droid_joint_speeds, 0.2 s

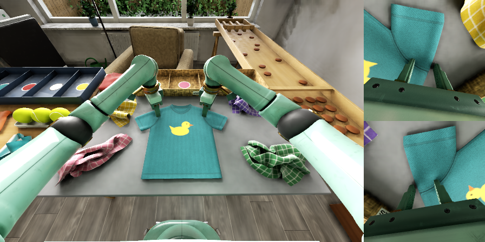R joints 82 18 -62 74 108 -128 31, 612 -119 784, -1 0 -100, -88 47 1, 46. L joints 77 15 -52 74 105 -136 33, 614 124 784, -1 0 -100, 88 47 -1, 46. Torso joints 180. Base. Head 0 52. Camera 213 0 1206, 62 0 -78, 0 -100 0

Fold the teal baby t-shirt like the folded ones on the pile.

[0.06, 0.01, -0.03, 0.03, 0.12, -0.07, 0.07, 0.64, 0.06, 0.02, -0.03, 0.02, 0.14, -0.07, 0.08, 0.64, 0.001, 0.000, 0.000, 0.00, 0.00, 0.00]
